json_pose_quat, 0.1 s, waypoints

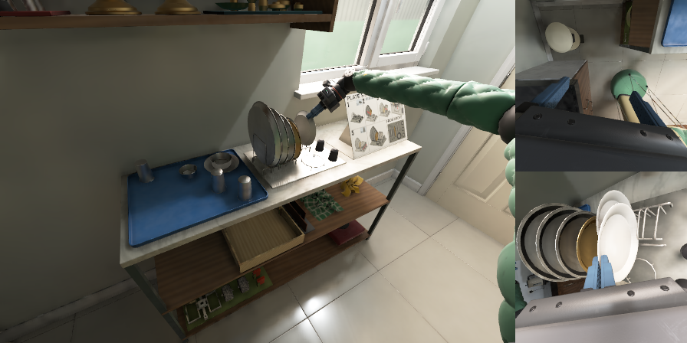R 911 -407 215, 8 71 -70, 41 -66 -63, 3. L 443 528 310, 0 0 -100, 0 -100 0, 110. Base. Camera 144 -17 571, 77 -16 -62, -21 -98 0
{"right": {"position": [0.911, -0.407, 0.215], "rotation": [0.370, -0.904, -0.179, -0.118], "gripper": 0.003}, "left": {"position": [0.443, 0.528, 0.310], "rotation": [0.000, -1.000, 0.000, 0.001], "gripper": 0.110}, "base": [0.000, 0.000, 0.000]}

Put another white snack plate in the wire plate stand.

{"right": {"position": [0.944, -0.398, 0.192], "rotation": [0.362, -0.906, -0.185, -0.115], "gripper": 0.000}, "left": {"position": [0.444, 0.529, 0.309]}}
